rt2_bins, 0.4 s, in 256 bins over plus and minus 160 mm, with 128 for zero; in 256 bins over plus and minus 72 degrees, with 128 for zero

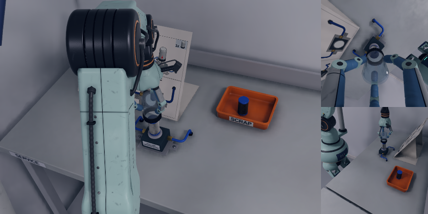R 427 172 178, 0 0 -100, -99 -14 0, 44, tips 0 -29 146, 28 16 146, -25 15 146. Base. Camera -214 -246 917, 61 37 -70, 43 -90 -10

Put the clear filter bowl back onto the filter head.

0 129 128 124 128 128 128 201 128 128 128 128 128 128 128 128 128 128 128 128
